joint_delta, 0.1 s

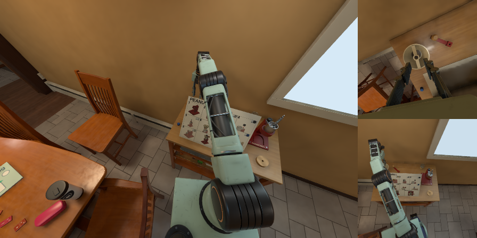R joints -10 72 -18 34 17 76 26, 724 63 153, -1 0 -100, -44 -90 1, 42. Torso joints 415. Base. Head 5 52. Camera -5 142 764, 61 5 -79, 9 -100 0

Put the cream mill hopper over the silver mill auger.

R500516503500501480501500
